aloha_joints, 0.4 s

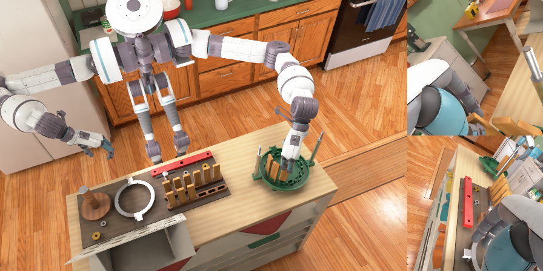R joints 69 92 -33 129 117 -64 -36, 490 -336 204, 0 0 -100, 35 94 0, 60, tips 21 18 153, 30 98 155, 6 98 154. L joints 113 59 -74 82 96 -63 -19, 857 381 200, 4 0 -100, -78 63 -3, 7, tips 22 -44 153, 30 -72 154, 6 -71 155. Torso joints 420. Base. Camera 1389 -124 1252, -60 18 -78, 36 93 -6
[1.969, 1.021, -1.292, 1.424, 1.668, -1.098, -0.326, 0.06, 0.022, -0.044, 0.153, 0.030, -0.072, 0.154, 0.006, -0.071, 0.155, 1.213, 1.611, -0.568, 2.243, 2.044, -1.123, -0.621, 0.50, 0.021, 0.018, 0.153, 0.030, 0.098, 0.155, 0.006, 0.098, 0.154, 0.420, 0.000, 0.000, 0.000]

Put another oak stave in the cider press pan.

[1.956, 1.020, -1.289, 1.420, 1.673, -1.088, -0.348, 0.00, 0.023, -0.059, 0.148, 0.029, -0.063, 0.151, 0.006, -0.065, 0.152, 1.213, 1.611, -0.568, 2.243, 2.044, -1.123, -0.621, 0.50, 0.022, 0.018, 0.153, 0.030, 0.098, 0.155, 0.006, 0.099, 0.154, 0.420, 0.000, 0.000, 0.000]
